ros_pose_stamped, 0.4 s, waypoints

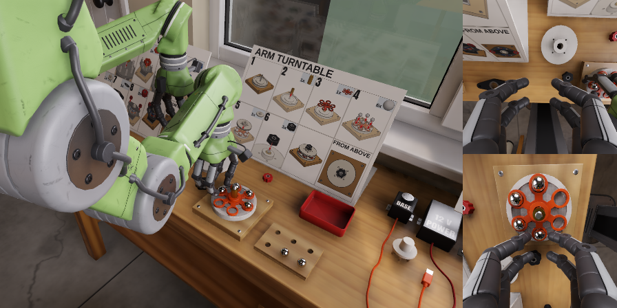R 430 -49 834, 0 0 -100, -100 -9 0, 25, tips 19 -21 147, 18 21 147, -18 18 146, -18 -19 146. L 448 102 927, 0 0 -100, 9 -100 0, 35, tips 19 26 147, 18 -26 147, -18 -26 147, -18 25 147. Base. Camera -8 -455 1389, 61 50 -62, 66 -75 4
right_pose: {position: {x: 0.4297, y: -0.0491, z: 0.8336}, orientation: {x: 0.739, y: -0.673, z: -0.001, w: 0.002}}
right_gripper: {position: 0.0255}
right_thumb: {thumb_x: 0.0185, thumb_y: -0.0207, thumb_z: 0.1467}
right_index: {index_x: 0.0184, index_y: 0.0208, index_z: 0.1472}
right_middle: {middle_x: -0.0184, middle_y: 0.0185, middle_z: 0.1465}
right_ring: {ring_x: -0.0184, ring_y: -0.0186, ring_z: 0.1464}
left_pose: {position: {x: 0.4482, y: 0.1019, z: 0.9265}, orientation: {x: -0.999, y: -0.046, z: 0.001, w: 0.001}}
left_gripper: {position: 0.0352}
left_thumb: {thumb_x: 0.0187, thumb_y: 0.0256, thumb_z: 0.1468}
left_index: {index_x: 0.0184, index_y: -0.0256, index_z: 0.1467}
left_middle: {middle_x: -0.0184, middle_y: -0.0257, middle_z: 0.1468}
left_ring: {ring_x: -0.0184, ring_y: 0.0255, ring_z: 0.1469}
base: {forward: 0.0000, left: 0.0000, turn_left: 0.000}

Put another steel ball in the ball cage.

right_pose: {position: {x: 0.4292, y: -0.0491, z: 0.8360}, orientation: {x: 0.739, y: -0.673, z: -0.001, w: 0.002}}
right_gripper: {position: 0.0268}
right_thumb: {thumb_x: 0.0185, thumb_y: -0.0212, thumb_z: 0.1467}
right_index: {index_x: 0.0184, index_y: 0.0220, index_z: 0.1471}
right_middle: {middle_x: -0.0184, middle_y: 0.0211, middle_z: 0.1465}
right_ring: {ring_x: -0.0184, ring_y: -0.0201, ring_z: 0.1467}
left_pose: {position: {x: 0.4481, y: 0.1020, z: 0.9265}, orientation: {x: -0.999, y: -0.046, z: 0.001, w: 0.002}}
left_index: {index_x: 0.0184, index_y: -0.0257, index_z: 0.1466}
left_middle: {middle_x: -0.0184, middle_y: -0.0257, middle_z: 0.1467}
left_ring: {ring_x: -0.0184, ring_y: 0.0259, ring_z: 0.1468}
base: {forward: -0.0003, left: 0.0000, turn_left: 0.000}
